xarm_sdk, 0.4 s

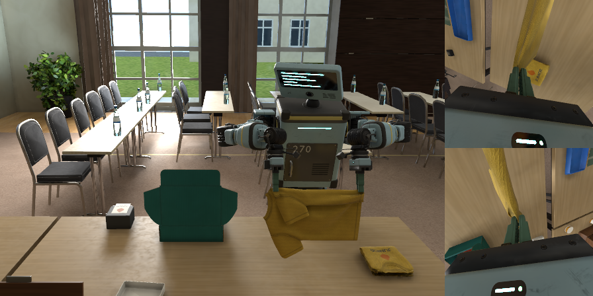R 607 -255 352, 34 0 -94, 94 2 34, 4. L 599 83 349, 34 1 -94, -94 -1 -34, 4. Base. Camera 2015 -467 941, -96 0 -29, 0 100 1
right.set_servo_cartesian([606.6, -255.3, 351.8, 160.0, 0.0, 90.9])
right.set_gripper_position(30)
left.set_servo_cartesian([598.8, 82.7, 348.8, -160.1, 0.4, -89.2])
left.set_gripper_position(30)
base.move(0.0, 0.0, 0.0)

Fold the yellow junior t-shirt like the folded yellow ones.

right.set_servo_cartesian([599.7, -255.0, 326.1, 160.0, 0.0, 90.4])
right.set_gripper_position(0)
left.set_servo_cartesian([591.6, 83.4, 321.9, -160.4, 0.0, -89.7])
left.set_gripper_position(0)
base.move(0.0, -0.1, 0.0)
